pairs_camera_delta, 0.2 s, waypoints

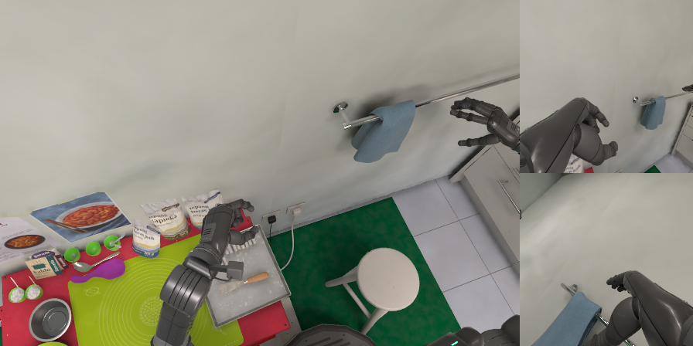R 528 -121 1061, -75 -8 65, -45 -66 -60, 96, tips 15 -12 123, 21 106 124, 4 106 125, -12 107 122, -28 104 102. L -19 100 862, 62 0 79, 20 97 -15, 17, tips 15 -24 124, 15 -70 125, 6 -43 74, -10 -40 66, -22 -39 59. Camera 1410, 2 -43 -90

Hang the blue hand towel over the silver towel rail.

R: position x=+0 y=+0 z=+0 rotation rx=+0.0 ry=+0.0 rz=-0.1 thumb thumb_x=+0 thumb_y=-1 thumb_z=+0 index index_x=+0 index_y=+0 index_z=+0 middle middle_x=+0 middle_y=+0 middle_z=+0 ring ring_x=+0 ring_y=+0 ring_z=+0 little little_x=+0 little_y=+0 little_z=+0 | L: position x=+0 y=+0 z=+0 grip=-1 thumb thumb_x=+0 thumb_y=+0 thumb_z=+0 index index_x=+0 index_y=+0 index_z=+0 middle middle_x=+0 middle_y=+0 middle_z=+0 ring ring_x=+0 ring_y=+0 ring_z=+0 little little_x=+1 little_y=+0 little_z=+0
